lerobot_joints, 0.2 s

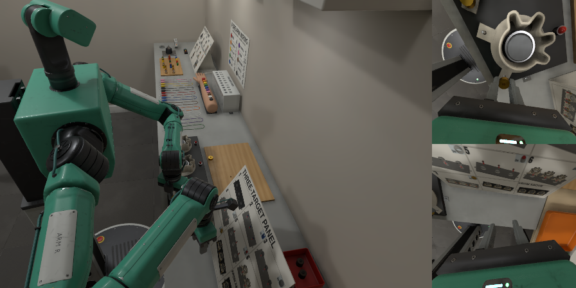R joints 117 98 -120 138 -95 90 -148, 337 -424 197, 0 0 -100, 15 -99 0, 38. L joints 55 3 -91 110 57 -99 153, 326 -110 44, -1 0 -100, 75 -66 -1, 22. Torso joints 688. Base. Camera 215 -825 900, 29 73 -62, 94 -34 3
{"right_j1.pos": 116.8, "right_j2.pos": 97.8, "right_j3.pos": -120.3, "right_j4.pos": 137.7, "right_j5.pos": -95.1, "right_j6.pos": 90.2, "right_j7.pos": -147.6, "right_grip.pos": 35, "left_j1.pos": 55.5, "left_j2.pos": 3.0, "left_j3.pos": -90.8, "left_j4.pos": 109.9, "left_j5.pos": 56.6, "left_j6.pos": -98.8, "left_j7.pos": 153.0, "left_grip.pos": 20, "t1.pos": 688.2, "forward.pos": 0.0, "left.pos": 0.0, "turn_left.pos": 0.0}

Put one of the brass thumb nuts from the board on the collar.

{"right_j1.pos": 116.8, "right_j2.pos": 97.9, "right_j3.pos": -120.2, "right_j4.pos": 137.7, "right_j5.pos": -95.0, "right_j6.pos": 90.3, "right_j7.pos": -147.7, "right_grip.pos": 35, "left_j1.pos": 55.0, "left_j2.pos": 3.4, "left_j3.pos": -91.5, "left_j4.pos": 109.5, "left_j5.pos": 55.6, "left_j6.pos": -97.8, "left_j7.pos": 152.7, "left_grip.pos": 0, "t1.pos": 687.8, "forward.pos": 0.0, "left.pos": 0.0, "turn_left.pos": 0.0}
